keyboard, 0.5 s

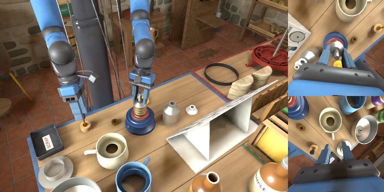R -225 554 487, 15 94 -31, 2 -31 -95, 39. L -14 612 621, -10 97 -22, -92 0 40, 39. Base. Camera 776, 0 69 72, 100 -1 0

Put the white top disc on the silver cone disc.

L> d30 r32 w47 q1 z8
